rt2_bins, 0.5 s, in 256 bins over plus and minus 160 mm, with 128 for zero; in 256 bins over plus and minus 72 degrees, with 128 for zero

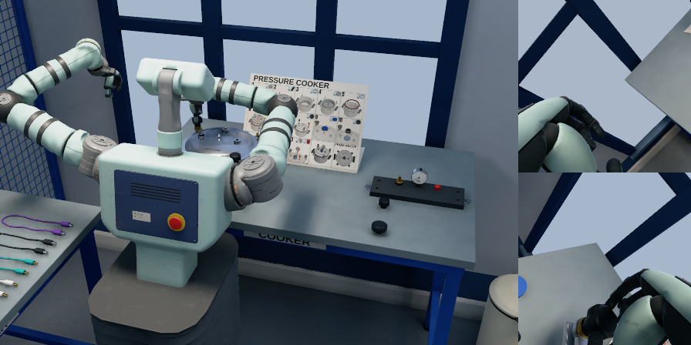R 507 108 1032, -1 0 -100, 97 26 -1, 18, tips 14 18 90, 14 61 92, 5 37 54. L 465 378 1115, 0 0 -100, -100 0 0, 18, tips 14 -18 91, 14 -60 92, 5 -37 63. Base. Camera -1154 -606 1924, 82 25 -52, 28 -96 -1

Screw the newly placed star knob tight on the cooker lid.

0 128 128 128 129 128 64 245 128 128 128 128 128 128 128 128 127 128 128 128 128 128 128 200 128 128 128 128 128 128 128 128 128 128 128 128
